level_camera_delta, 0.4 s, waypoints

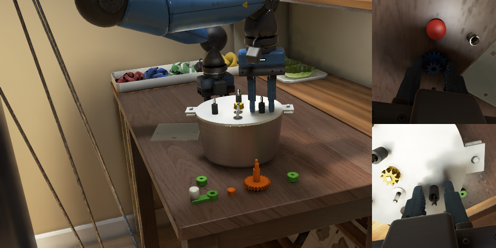R 143 310 885, 0 100 0, 99 0 -14, 30. L 57 423 1135, 0 100 0, -96 0 -27, 34. Base. Camera 447, -3 36 93, 100 8 0

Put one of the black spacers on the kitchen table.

R500500500500500499470 L500500500 B500500500
